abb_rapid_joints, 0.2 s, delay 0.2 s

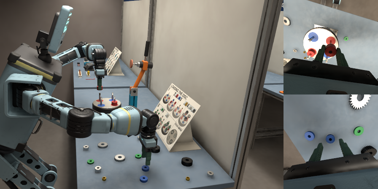R joints 113 56 -92 75 -91 83 -161, 576 -437 58, 0 0 -100, 0 100 0, 54. L joints 140 35 -92 114 -69 92 -101, 422 119 244, 0 -1 -100, 0 100 -1, 35. Torso joints 392. Base. Camera 247 -1392 719, 27 91 -32, 96 -27 6
T_ROB_R: MoveAbsJ [112.6,55.7,-91.6,75.0,-91.5,83.4,-160.6], vmax, fine, tool0;
T_ROB_R: g_MoveTo 53.6;
T_ROB_L: MoveAbsJ [139.7,34.5,-92.1,113.8,-69.4,91.9,-100.9], vmax, fine, tool0;
T_ROB_L: g_MoveTo 34.7;
Set_torso [392.1];
Set_base [0.0,0.0,0.0];

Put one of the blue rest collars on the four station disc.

T_ROB_R: MoveAbsJ [112.2,55.7,-91.6,74.9,-91.6,83.0,-160.7], vmax, fine, tool0;
T_ROB_L: MoveAbsJ [139.8,34.7,-93.9,114.4,-70.0,90.2,-101.0], vmax, fine, tool0;
T_ROB_L: g_MoveTo 0.3;
Set_base [-0.1,0.1,0.0];
